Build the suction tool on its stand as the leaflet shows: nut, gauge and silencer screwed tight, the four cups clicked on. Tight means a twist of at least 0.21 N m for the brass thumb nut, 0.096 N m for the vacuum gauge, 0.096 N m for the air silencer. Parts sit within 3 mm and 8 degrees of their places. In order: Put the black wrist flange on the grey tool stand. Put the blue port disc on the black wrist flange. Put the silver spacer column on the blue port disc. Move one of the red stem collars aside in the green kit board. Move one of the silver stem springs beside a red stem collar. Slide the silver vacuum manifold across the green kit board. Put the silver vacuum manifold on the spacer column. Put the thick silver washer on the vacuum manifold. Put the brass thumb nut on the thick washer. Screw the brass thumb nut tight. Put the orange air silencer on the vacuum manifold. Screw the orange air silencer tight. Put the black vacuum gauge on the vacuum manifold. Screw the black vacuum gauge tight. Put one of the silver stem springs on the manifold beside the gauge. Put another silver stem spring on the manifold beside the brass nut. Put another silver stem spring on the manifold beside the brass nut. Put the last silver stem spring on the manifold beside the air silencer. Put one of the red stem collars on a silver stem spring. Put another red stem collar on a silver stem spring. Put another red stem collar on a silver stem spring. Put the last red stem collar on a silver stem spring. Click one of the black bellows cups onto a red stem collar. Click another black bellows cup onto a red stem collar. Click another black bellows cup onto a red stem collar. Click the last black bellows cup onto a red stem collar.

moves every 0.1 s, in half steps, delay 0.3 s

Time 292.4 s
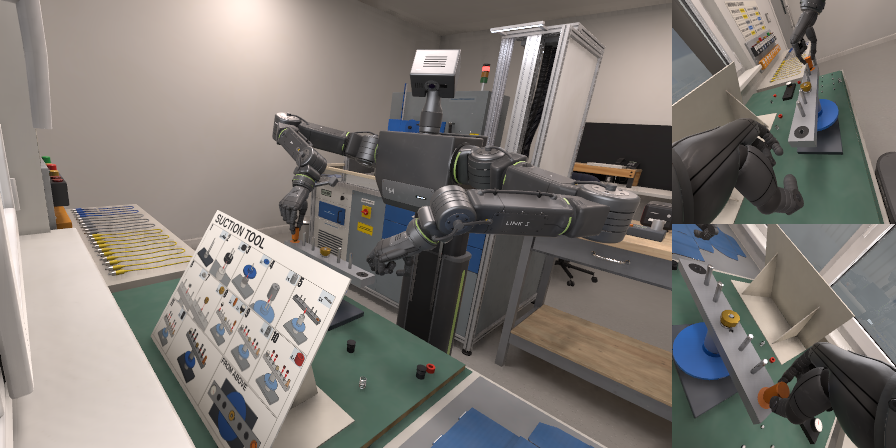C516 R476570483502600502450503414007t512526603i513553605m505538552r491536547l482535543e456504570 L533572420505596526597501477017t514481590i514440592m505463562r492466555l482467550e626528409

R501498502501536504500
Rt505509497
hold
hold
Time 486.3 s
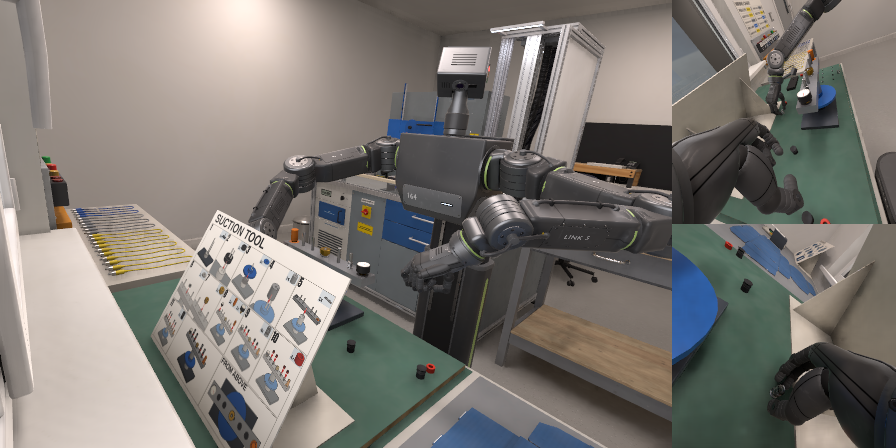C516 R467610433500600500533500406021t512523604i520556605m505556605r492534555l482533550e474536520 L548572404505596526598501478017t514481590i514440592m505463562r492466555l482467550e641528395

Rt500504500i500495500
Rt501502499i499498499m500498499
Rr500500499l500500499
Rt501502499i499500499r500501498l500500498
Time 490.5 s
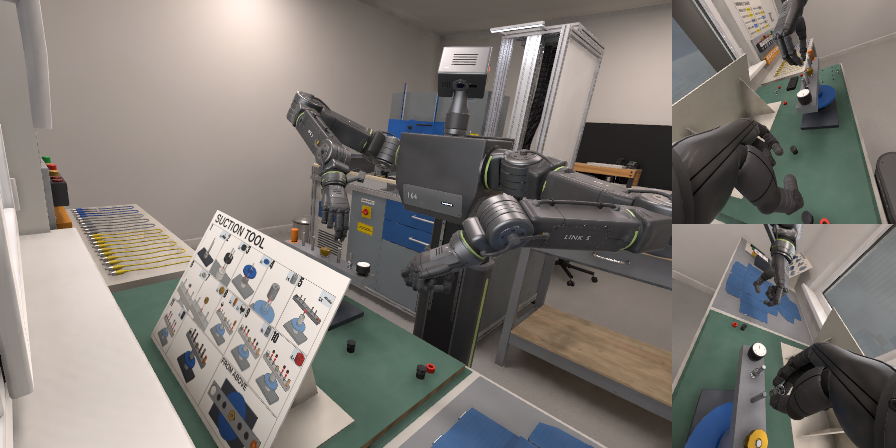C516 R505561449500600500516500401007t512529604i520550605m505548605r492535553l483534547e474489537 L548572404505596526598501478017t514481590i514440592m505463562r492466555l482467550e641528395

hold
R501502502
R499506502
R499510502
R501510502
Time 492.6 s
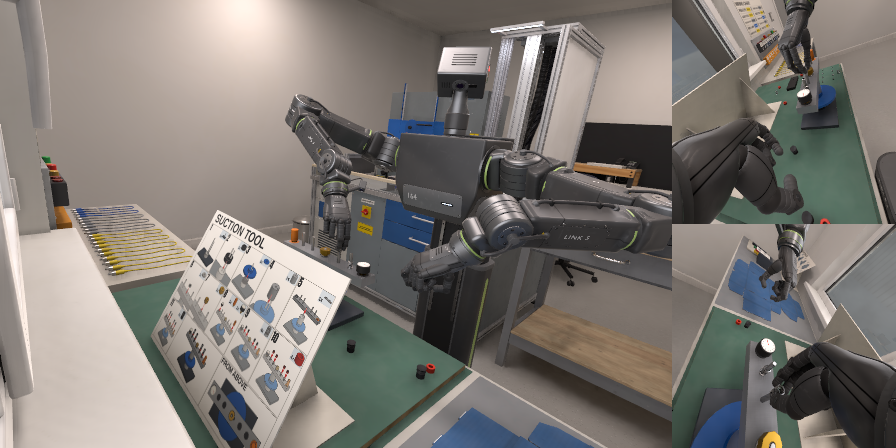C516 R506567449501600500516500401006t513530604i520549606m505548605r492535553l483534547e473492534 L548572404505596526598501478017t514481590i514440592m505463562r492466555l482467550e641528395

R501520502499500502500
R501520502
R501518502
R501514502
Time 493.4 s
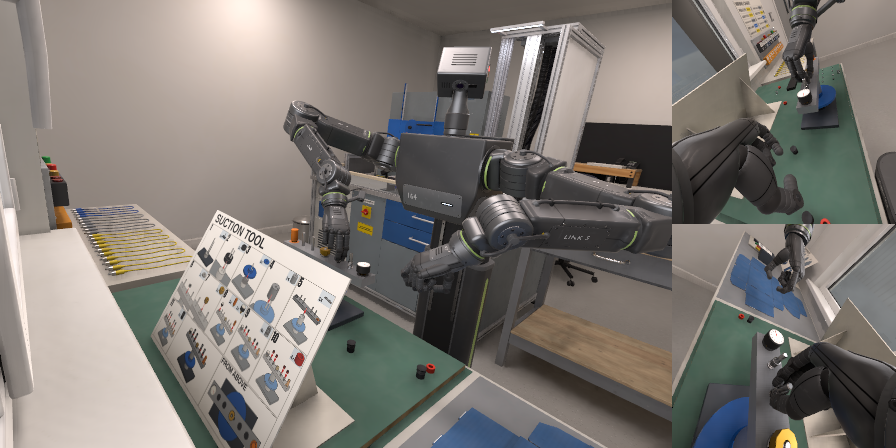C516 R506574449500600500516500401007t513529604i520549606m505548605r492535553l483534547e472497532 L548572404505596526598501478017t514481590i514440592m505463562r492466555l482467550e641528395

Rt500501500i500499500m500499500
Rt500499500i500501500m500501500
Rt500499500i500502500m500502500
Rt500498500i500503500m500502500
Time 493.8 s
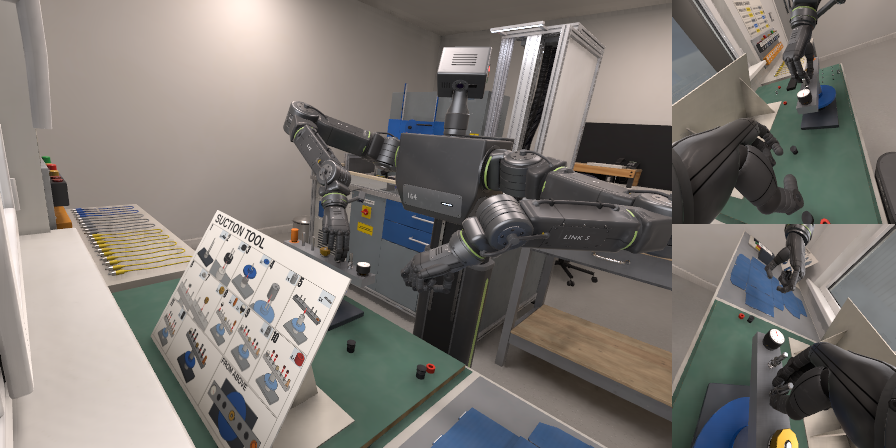C516 R506574449500600500516500401007t512529604i520549606m505548605r492535553l483534547e472497532 L548572404505596526598501478017t514481590i514440592m505463562r492466555l482467550e641528395

Rt500497500i500503500m500503500
Rt500496500i500505500m500505500r500500501l500500501
R499500502
Ri500502500r500500502
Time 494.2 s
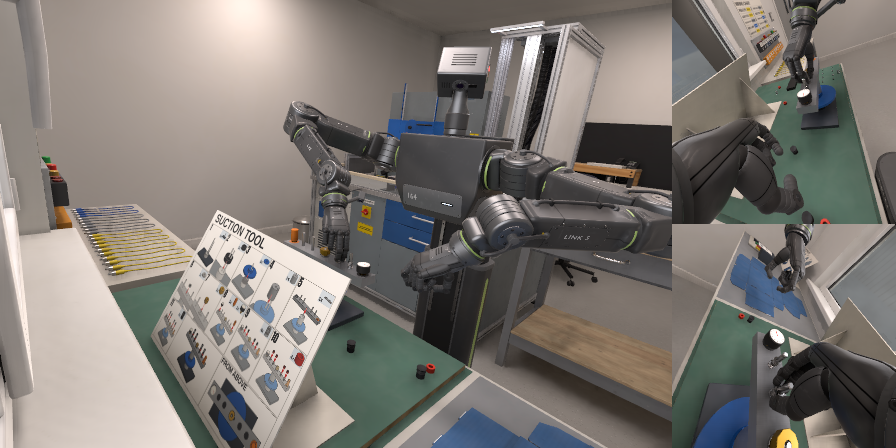C516 R506574449500600500516500401011t512527604i520551606m505550605r492535553l483534547e472497532 L548572404505596526598501478017t514481590i514440592m505463562r492466555l482467550e641528395

Rl500500501
hold
Rr500499501
Rl500499501
hold
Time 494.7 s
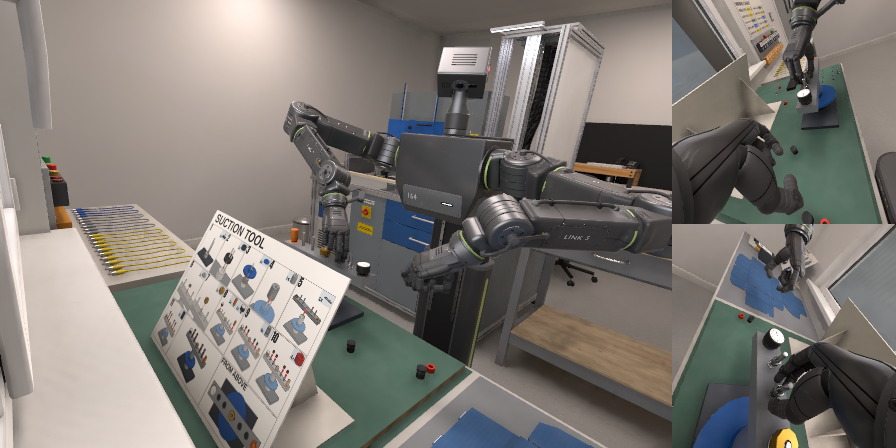C516 R506574449500600500516500401018t512524604i520555606m505555605r492534555l482534549e472497532 L548572404505596526598501478017t514481590i514440592m505463562r492466555l482467550e641528395

hold
R501476504t500498500i500502499m500502500
R499456504e510464509
R483450502500504500500i500501500
R461462498500506500500e500488521
R423486493500512500500e490518528
R390510493500518500500e486532527
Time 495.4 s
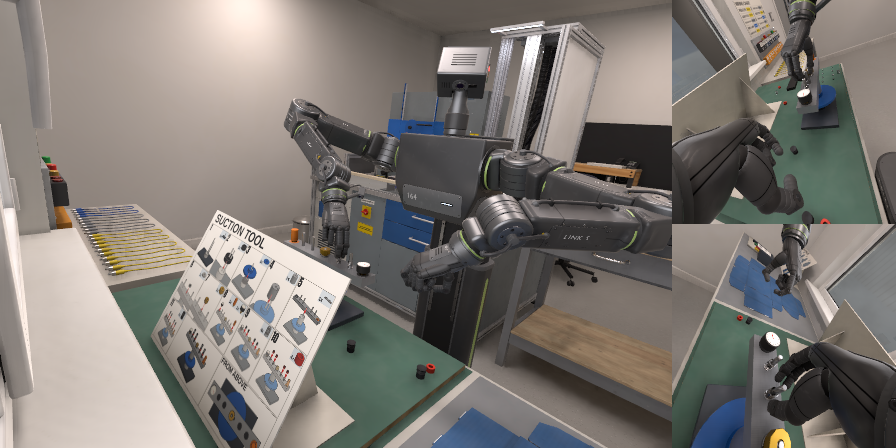C516 R506570449500600500516500401022t512522604i520556605m505556605r492534556l482533550e473495533 L547572404505596526598501478017t514481590i514440592m505463562r492466555l482467550e641528395

R371526495500522500500e487534523
R363534500500524500500e487536523
R364534504498524501500e485552523
R365536508499524502500e486556521
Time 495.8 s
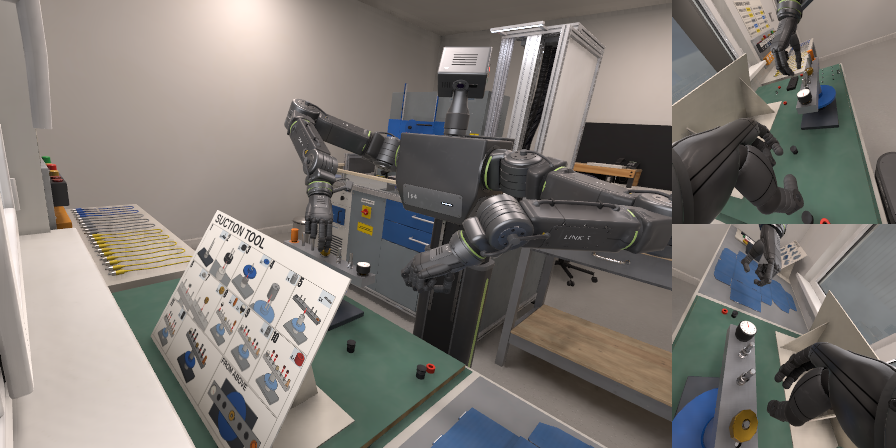C516 R493568448500600500509500400022t512522604i520556605m505557605r492534556l482533550e472495537 L548572404505596526598501478017t514481590i514440592m505463562r492466555l482467550e641528395

R366542513499526502500e489552511
R365546515499528502500
R365550515499532502500
R368550513499534502500
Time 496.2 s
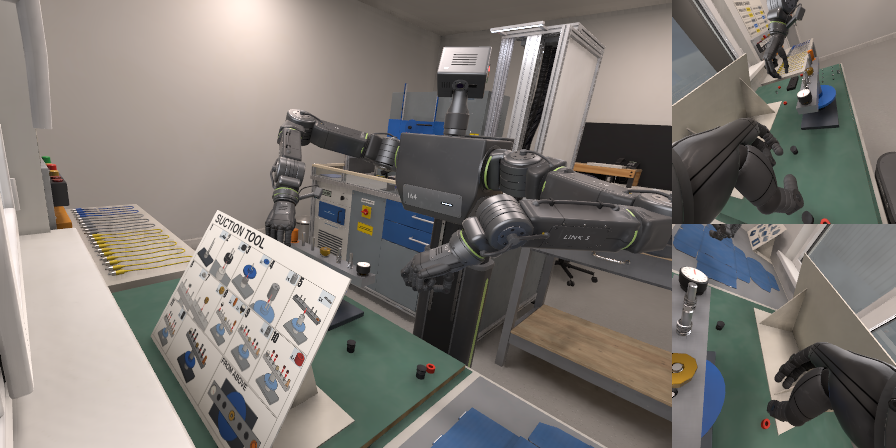C516 R474573448501600500497500400022t512522604i520556605m505557605r492534556l482533550e470502541 L548572404505596526598501478017t514481590i514440592m505463562r492466555l482467550e641528395

R370552512499538502500
R372554512499540502500
R372556512499540502500
R375554511499540502500e504550447
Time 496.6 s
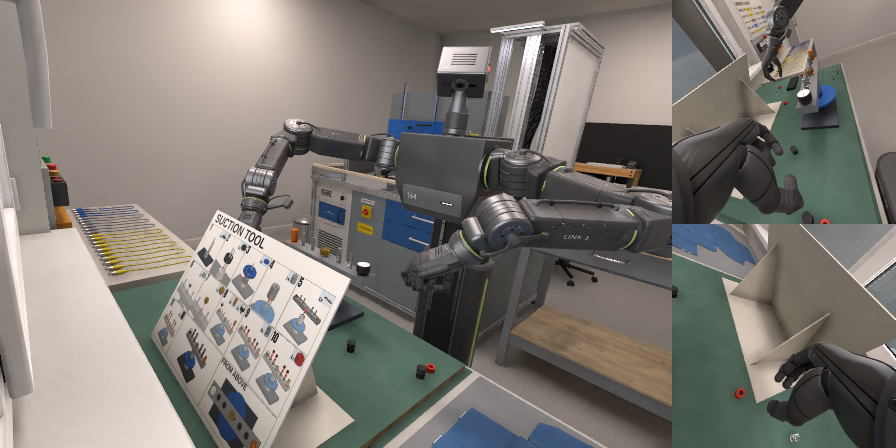C516 R452581450501600500481501402022t512522604i520556605m505557605r492534556l482533550e469510541 L547572404505596526598501478017t514481590i514440592m505463562r492466555l482467550e641528395

R392552510499534502500
R415546506499526504500
R448540502499516504500
R475534501
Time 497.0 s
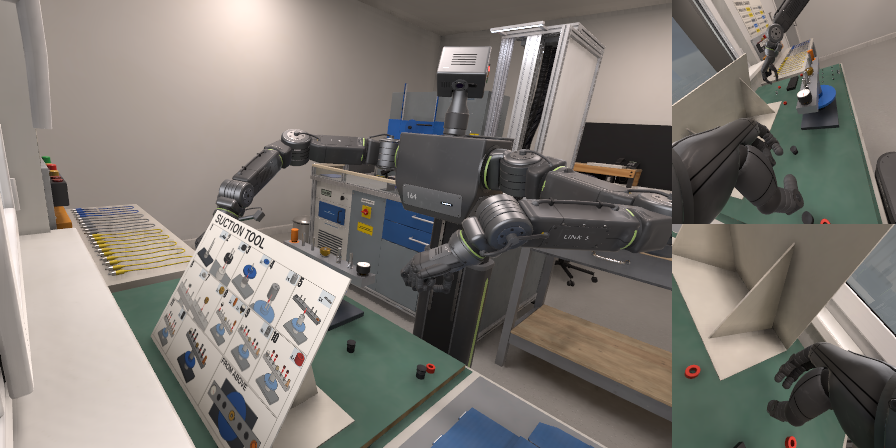C516 R428591452502600500457501410022t512522604i520556605m505557605r492534556l482533550e469518536 L547572404505596526598501478017t514481590i514440592m505463562r492466555l482467550e641528395

R491524502
hold
hold
hold
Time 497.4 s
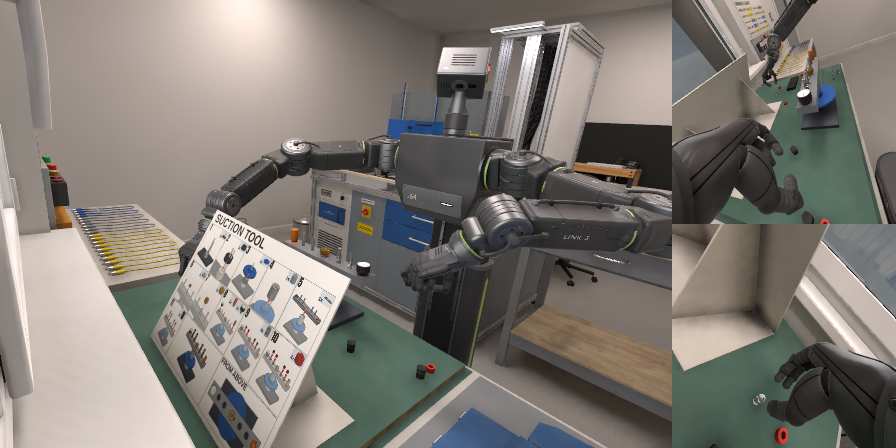C516 R419598452501600500449500414022t512522604i520556605m505557605r492534556l482533550e470525530 L547572404505596526598501478017t514481590i514440592m505463562r492466555l482467550e641528395

hold
hold
hold
R504496501
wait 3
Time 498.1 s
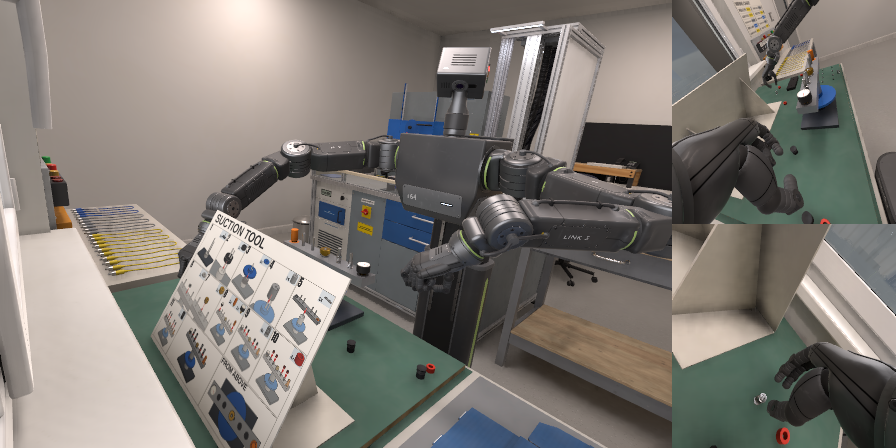C516 R419599452500600500449500414022t512522604i520556605m505557605r492534556l482533550e470526529 L548572404505596526598501478017t514481590i514440592m505463562r492466555l482467550e641528395

R501516502
R502534501
R502546499
R502546499
R502536499
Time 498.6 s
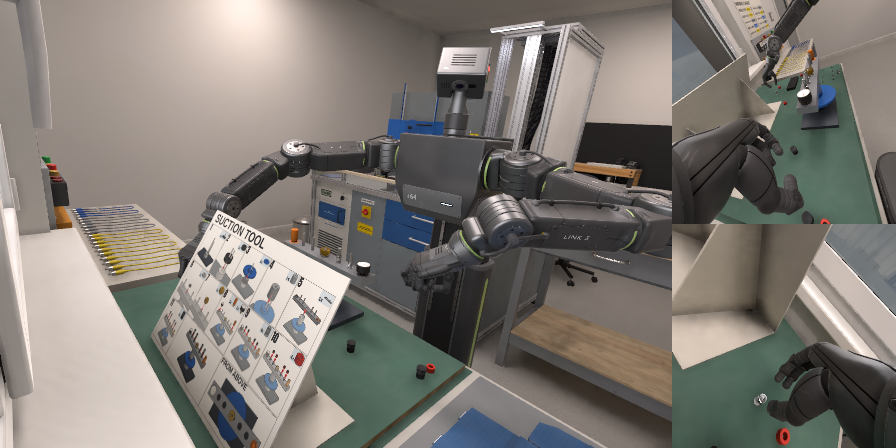C516 R419599452500600500449500414022t512522604i520556605m505557605r492534556l482533550e470526529 L548572404505596526598501478017t514481590i514440592m505463562r492466555l482467550e641528395

R502526501
R501518502
R501512502
hold
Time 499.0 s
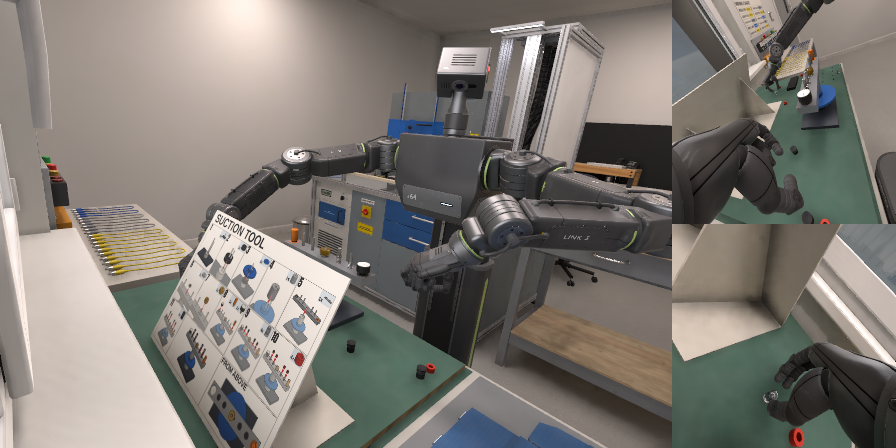C516 R419607452500600500449500414022t512522604i520556605m505557605r492534556l482533550e471532526 L547572404505596526598501478017t514481590i514440592m505463562r492466555l482467550e641528395

hold
hold
R503498503
hold
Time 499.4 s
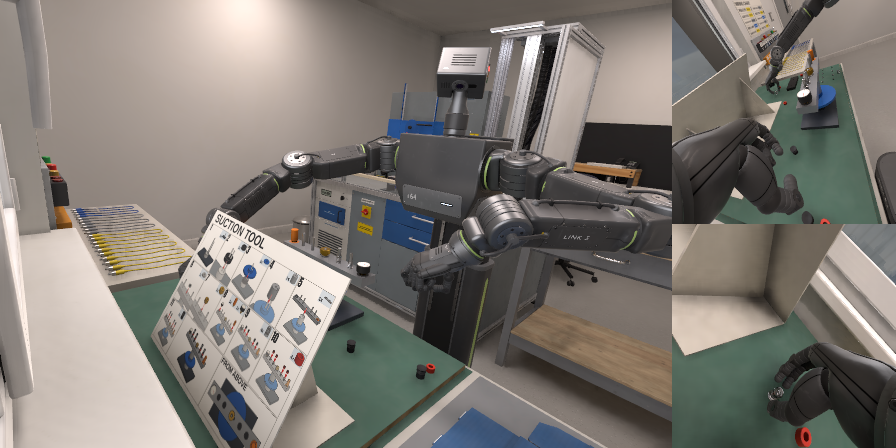C516 R419610452500600500449500414022t512522604i520556605m505557605r492534556l482533550e472534525 L548572404505596526598501478017t514481590i514440592m505463562r492466555l482467550e641528395

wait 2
R503498503t500505500i500494500m500495500
R505498505
Ri500494500m500495500
Rt500504500i500495500m500495500
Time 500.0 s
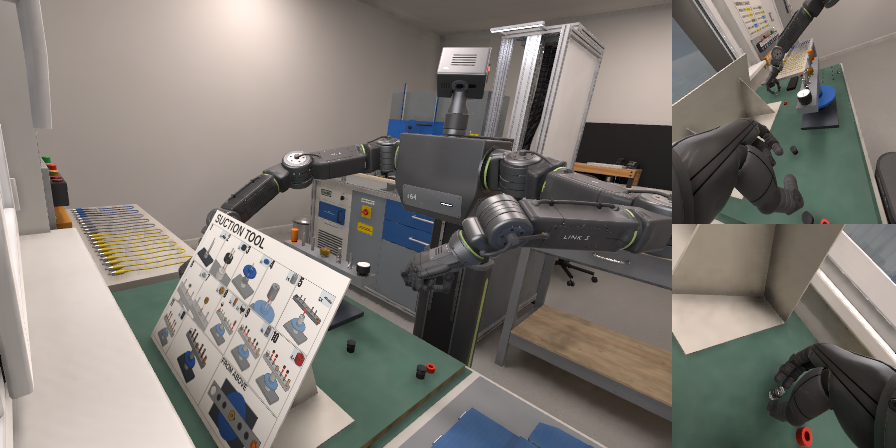C516 R419610452500600500449500414022t512522604i520556605m505557605r492534556l482533550e472534525 L548572404505596526598501478017t514481590i514440592m505463562r492466555l482467550e641528395

Rt500504500m500495500
hold
Rt501501499i500498499m500499499
Rt501502499i499498499r499500498l500500499
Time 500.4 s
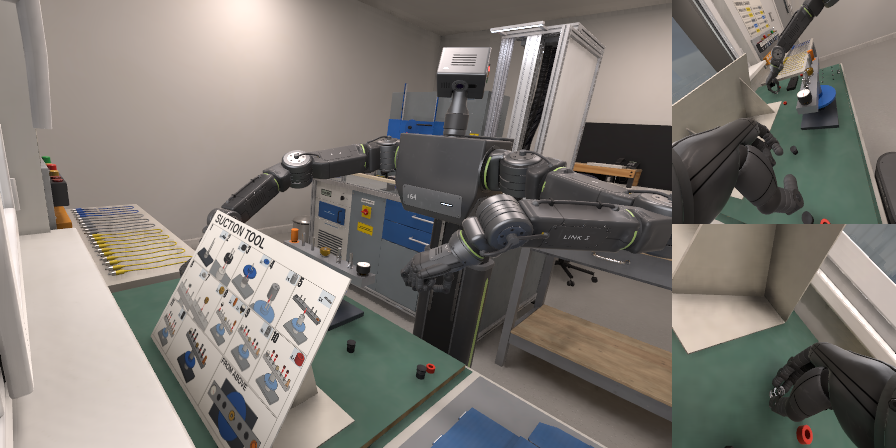C516 R419610452500600500449500414009t512527604i520549606m505550605r492534556l482533550e472534526 L548572404505596526598501478017t514481590i514440592m505463562r492466555l482467550e641528395

Rt501504499i499497499m500498499
Rl500500498
R501492502t500503500r500501498
R501484502
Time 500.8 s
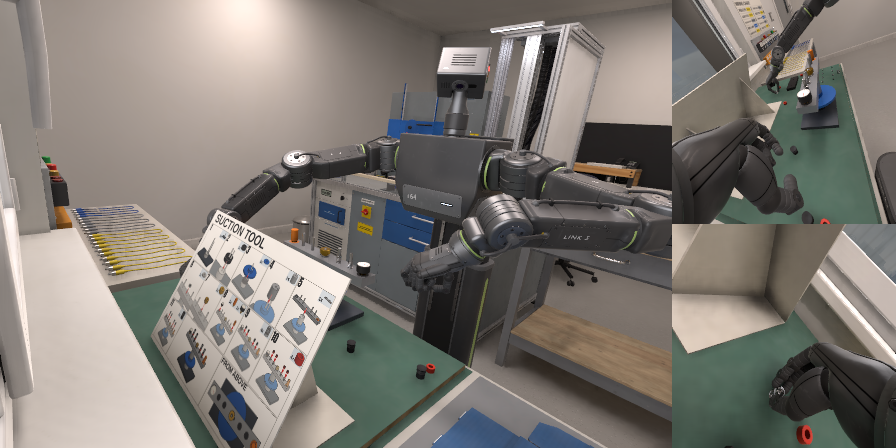C516 R419610452500600500449500414008t513528604i520547605m505549605r492534555l482533549e472534526 L548572404505596526598501478017t514481590i514440592m505463562r492466555l482467550e641528395

R501474502
R503468503
R503462503
R503462503e495472505
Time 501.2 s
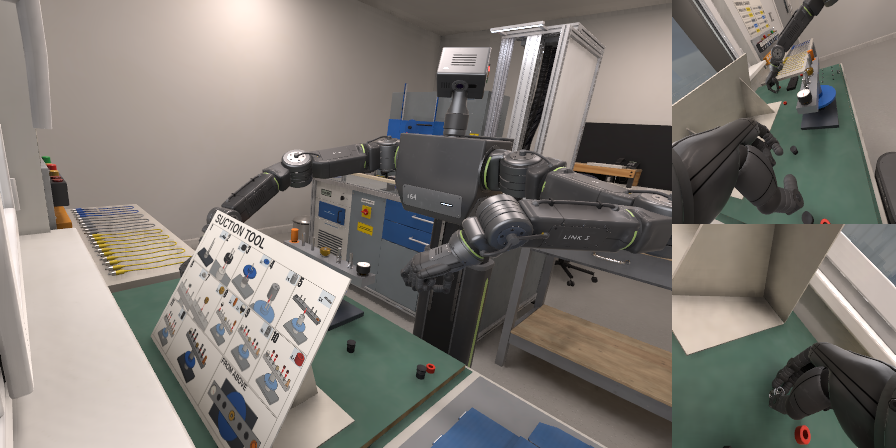C516 R419609452500600500449500414007t512528605i520547605m505548605r492534553l482533548e472533526 L547572404505596526598501478017t514481590i514440592m505463562r492466555l482467550e641528395

R503472503
hold
hold
hold
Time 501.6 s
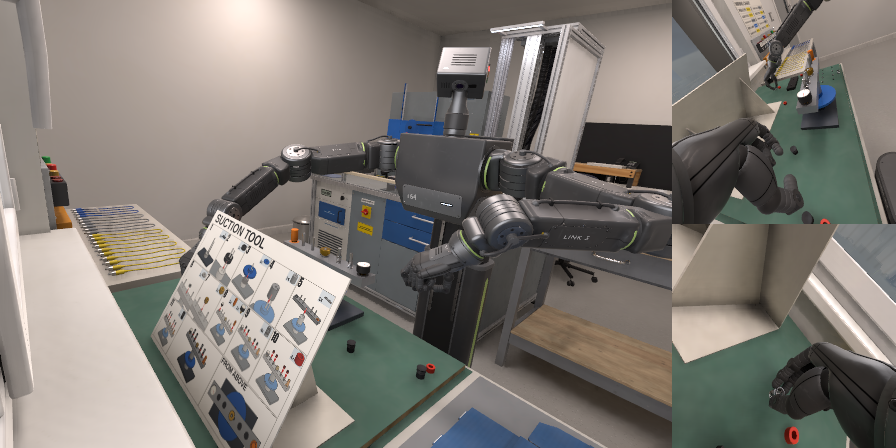C516 R419603452500600500449500414007t512528605i520547605m505548605r492534553l482533548e471529528 L548572404505596526598501478017t514481590i514440592m505463562r492466555l482467550e641528395

R501498502
hold
R519486505500494500500
R553466510500484500500
R585448517500472500500
R604436522500464500500
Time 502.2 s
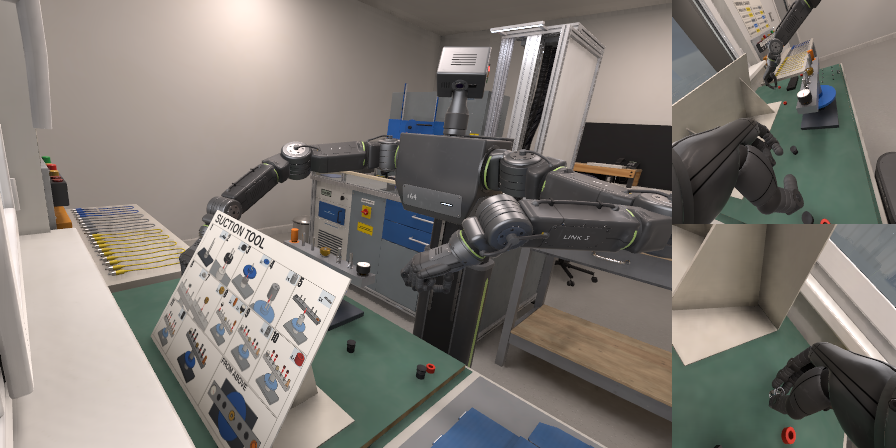C516 R419602452500600500449500414007t512528605i520547605m505548605r492534553l482533548e470527528 L547572404505596526598501478017t514481590i514440592m505463562r492466555l482467550e641528395

R611432526501460498500e493442569
R615430528501460498500
R617432528501460498500
R616434530501460498500
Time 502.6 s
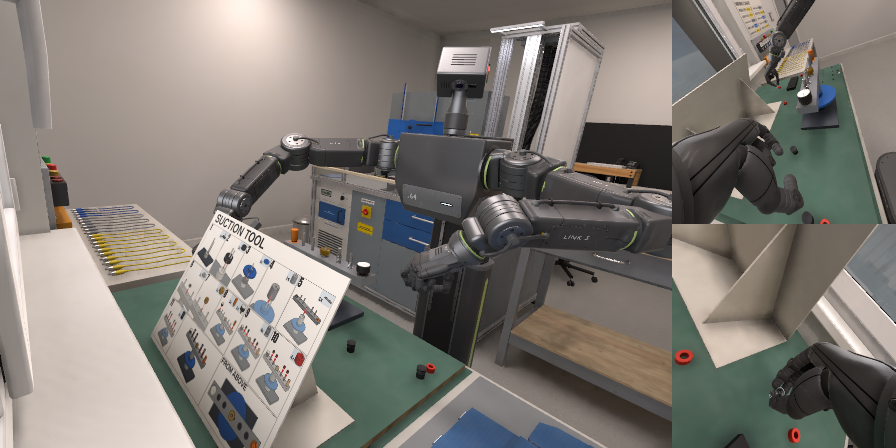C516 R427597454500600500457500410007t512528605i520547605m505548605r492534553l482533548e468520537 L547572404505596526598501478017t514481590i514440592m505463562r492466555l482467550e641528395

R614434529501460498500
R615434528501458498500
R615434526501458498500e509474544
R615432526501458498500e509472534
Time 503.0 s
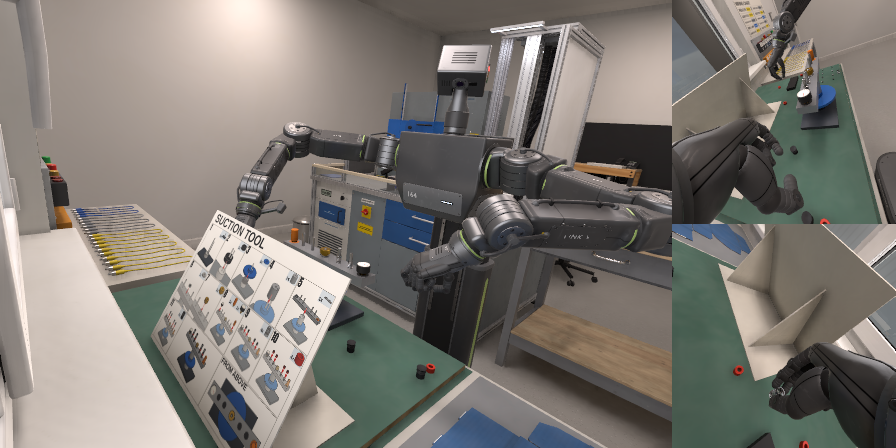C516 R448585458499600500481500402007t512528605i520547605m505548605r492534553l482533548e468512548 L548572404505596526598501478017t514481590i514440592m505463562r492466555l482467550e641528395

R617432528501460498500
R616432530502460499500
R612436531502460499500
R598440527501464498500
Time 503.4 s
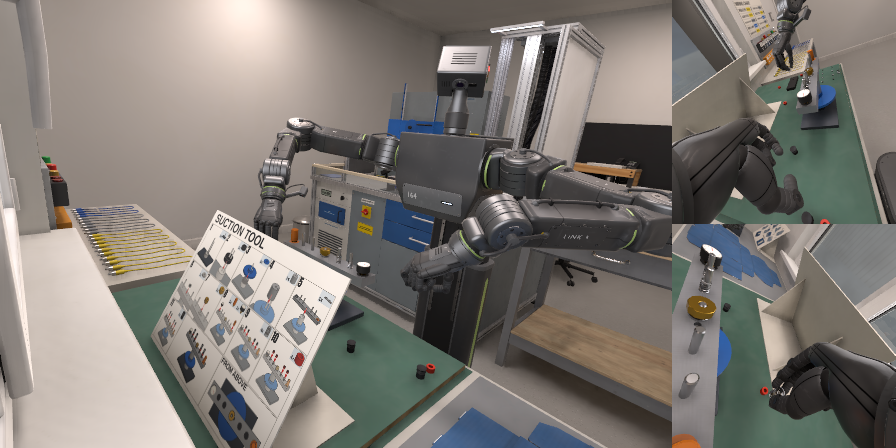C516 R466574462499600500504500400007t512528605i520547605m505548605r492534553l482533548e470507556 L547572404505596526598501478017t514481590i514440592m505463562r492466555l482467550e641528395

R575458521501472498500
R548484513501482498500
R525504507
hold
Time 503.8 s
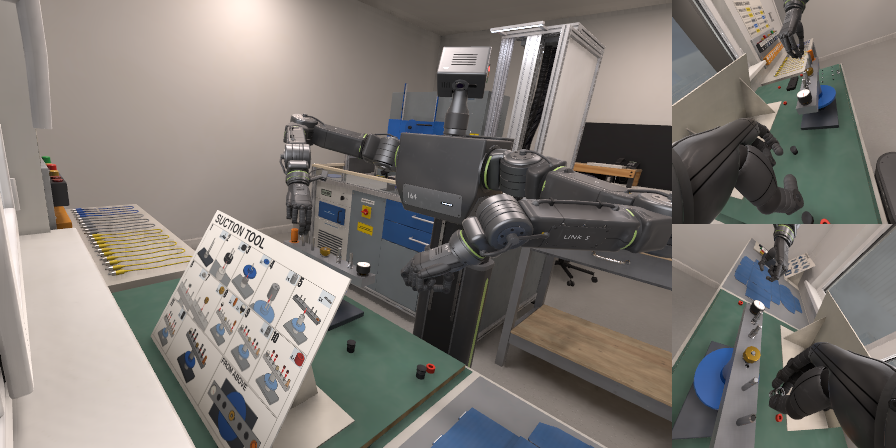C516 R484564466499600500525500403007t512528605i520547605m505548605r492534553l482533548e471504561 L548572404505596526598501478017t514481590i514440592m505463562r492466555l482467550e641528395

R504504501501498498500
hold
hold
hold
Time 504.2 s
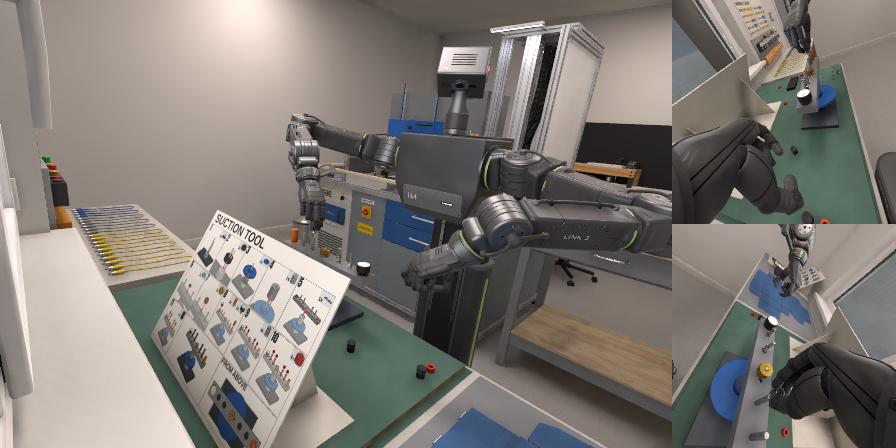C516 R490562468500600500532500405007t512528605i520547605m505548605r492534553l482533548e471504562 L547572404505596526598501478017t514481590i514440592m505463562r492466555l482467550e641528395

hold
hold
R499500502
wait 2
R501500502
hold
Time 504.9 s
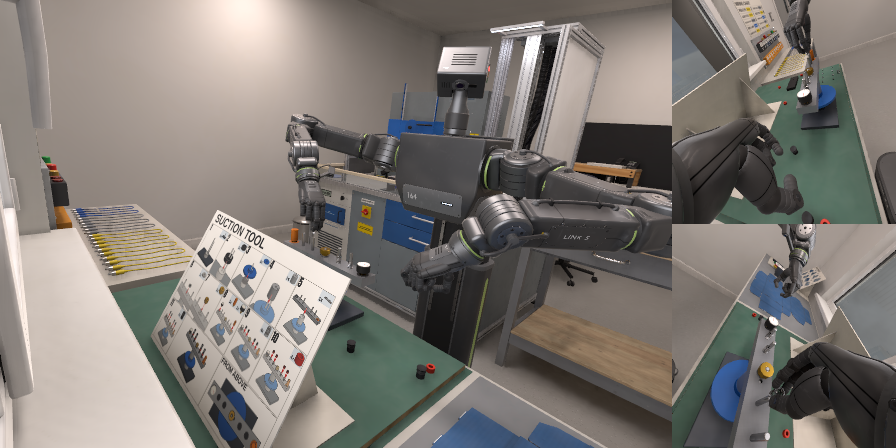C516 R490562468501600501533500406007t512528605i520547605m505548605r492534553l482533548e471504562 L548572404505596526598501478017t514481590i514440592m505463562r492466555l482467550e641528395

hold
R499502502
R500506500
R498510499
R498510499
R500508500
R499506502
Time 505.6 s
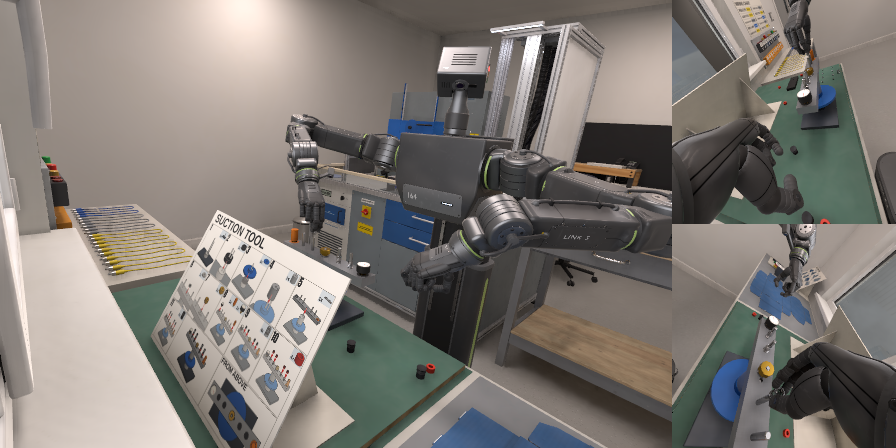C516 R490563468501600501533500405007t512528605i520547605m505548605r492534553l482533548e471504561 L548572404505596526598501478017t514481590i514440592m505463562r492466555l482467550e641528395

R501506502e500498494
R501506502e500498494
R502506501e499496496
R499506502t500503499i500498500
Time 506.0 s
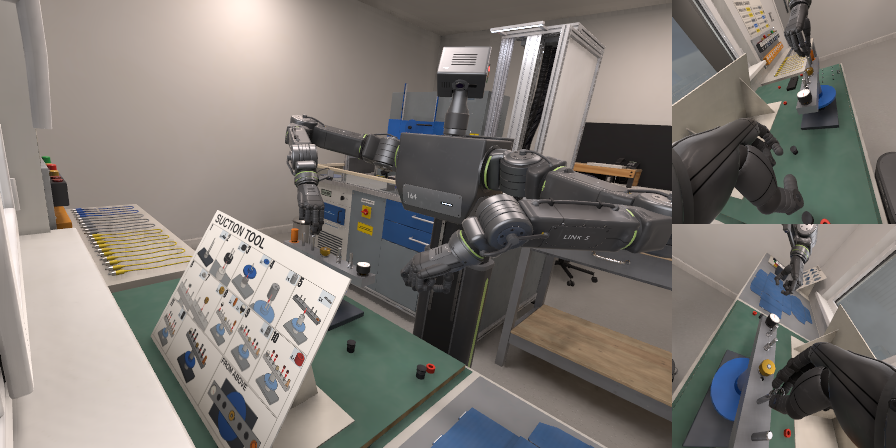C516 R489565467501600501533500406007t512528605i520547605m505548605r492534553l482533548e471505561 L547572404505596526598501478017t514481590i514440592m505463562r492466555l482467550e641528395

hold
Ri500499500
Ri500498499m500498499
hold
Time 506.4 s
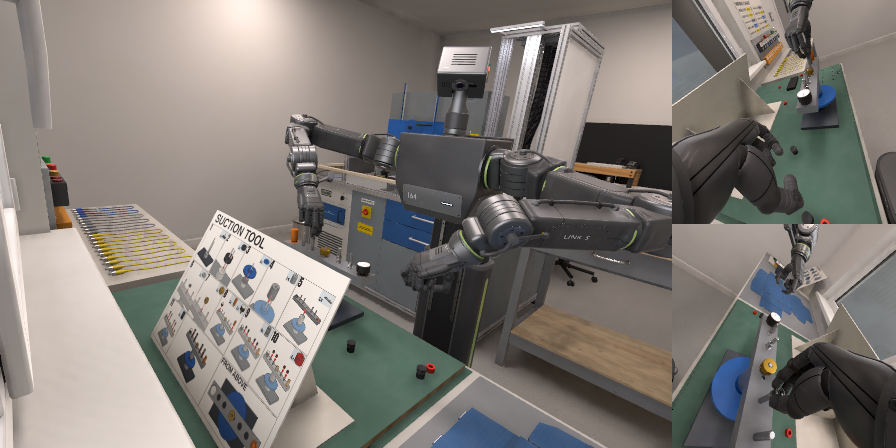C516 R489566467501600501533500405006t512528605i520546605m505548605r492534553l482533548e471505561 L548572404505596526598501478017t514481590i514440592m505463562r492466555l482467550e641528395

hold
R502506501
R502512501
R502518501
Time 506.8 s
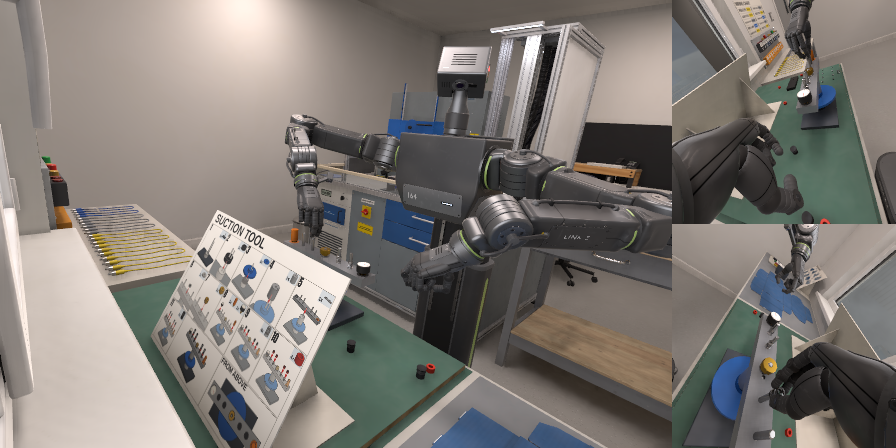C516 R489566467501600501533500405006t512528605i520546605m505548605r492534552l482533548e471505561 L548572404505596526598501478017t514481590i514440592m505463562r492466555l482467550e641528395

R501520502
R501522502
R502522501
R502520501
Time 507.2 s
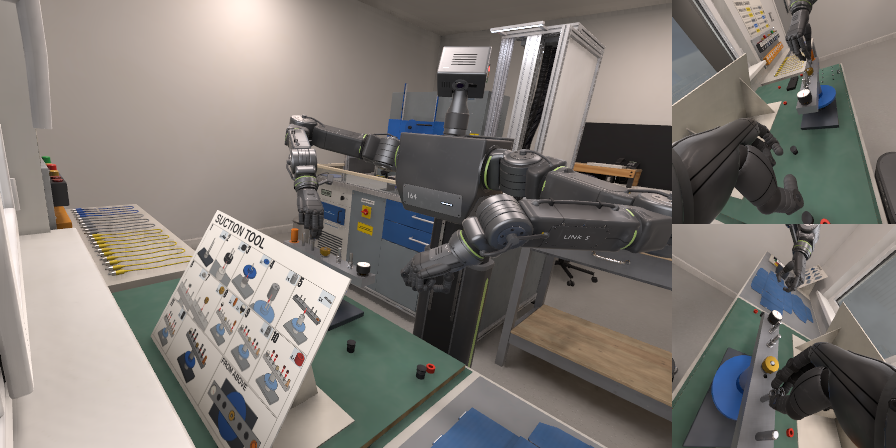C516 R489568467501600501533500406006t512528605i520546605m505548605r492534552l482533548e471505560 L548572404505596526598501478017t514481590i514440592m505463562r492466555l482467550e641528395

R501520502
R503518503
R503514503
R501508502
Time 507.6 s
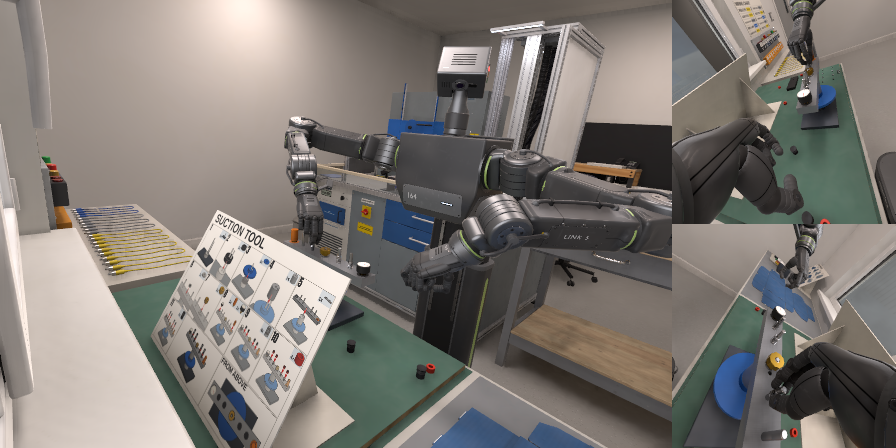C516 R489572467501600501533500406006t512528605i520546605m505548605r492534552l482533548e470507559 L548572404505596526598501478017t514481590i514440592m505463562r492466555l482467550e641528395

hold
hold
Ri499500500m500499500
hold
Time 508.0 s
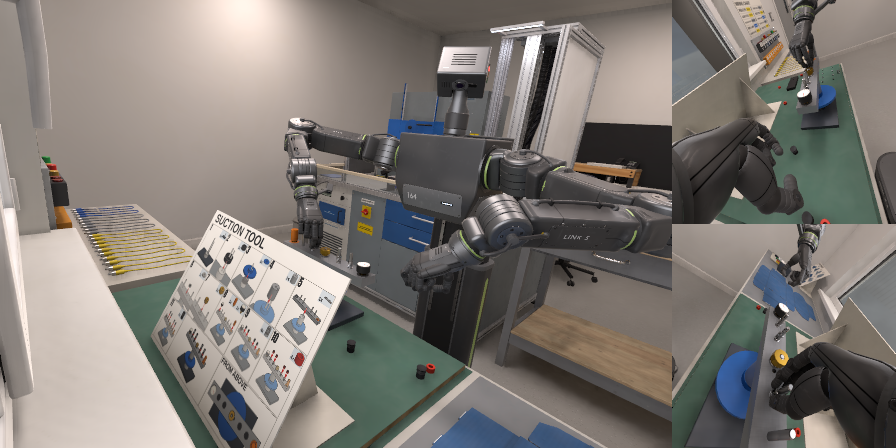C516 R489574467501600501533500405005t512529604i520545605m505548605r492534552l482533548e470508559 L547572404505596526598501478017t514481590i514440592m505463562r492466555l482467550e641528395

hold
hold
Rt500498500i500505500m500503500r500499503l501500502
Rt500494500i500509500m500507500
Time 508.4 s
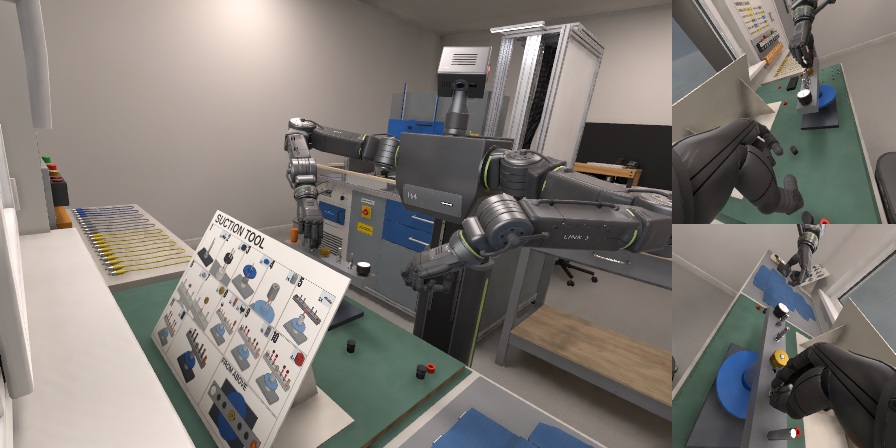C516 R489574467501600501533500406005t513530604i520546605m505548605r492534553l482533548e470508559 L548572404505596526598501478017t514481590i514440592m505463562r492466555l482467550e641528395

Ri500508500
Rl500500501
hold
hold
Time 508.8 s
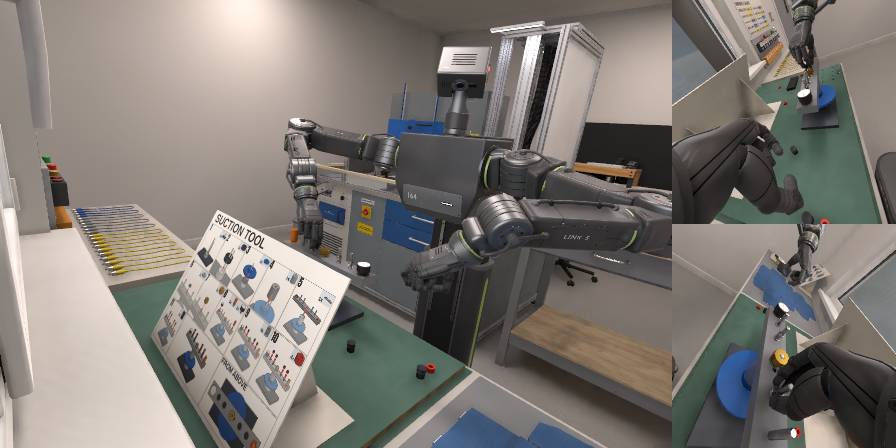C516 R489574467501600501533500405010t513528604i520550605m505550605r492534555l482533549e470508559 L548572404505596526598501478017t514481590i514440592m505463562r492466555l482467550e641528395

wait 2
R501476502t500498500i500501500m500502500
R499454504
R494436515500498500500i500501500
R487432534503498497500e512482539
R476442566506494493500
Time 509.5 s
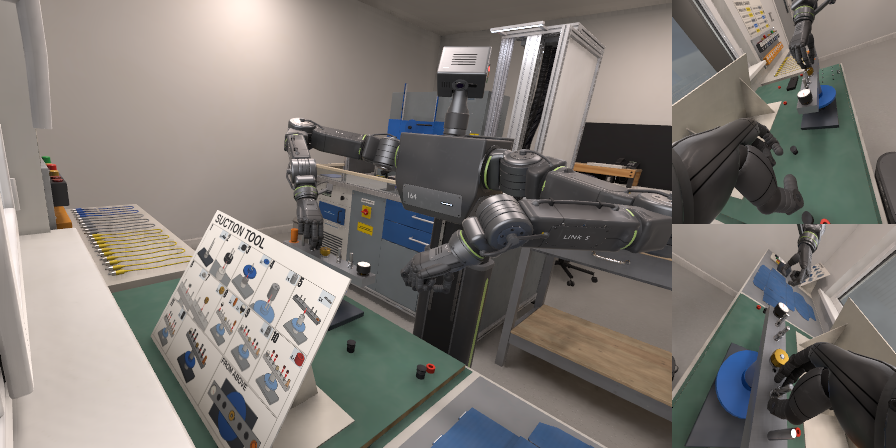C516 R489574467501600501533500405019t513524604i520555605m505555605r492533555l482533550e470508559 L547572404505596526598501478017t514481590i514440592m505463562r492466555l482467550e641528395

R465460598509490490500
R458488621510486488500
R456516629508486488500
R460550624507486489500
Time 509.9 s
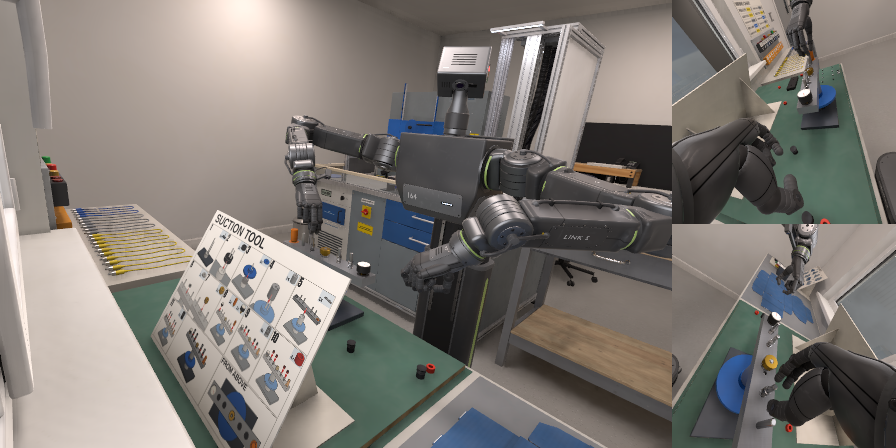C516 R488564470501600501533501406022t513522604i520556605m505557605r492533555l482533550e472505565 L548572404505596526598501478017t514481590i514440592m505463562r492466555l482467550e641528395

R462576614505488489500
R466598601505488491500
R467612590503490490500
R468620585502492492500
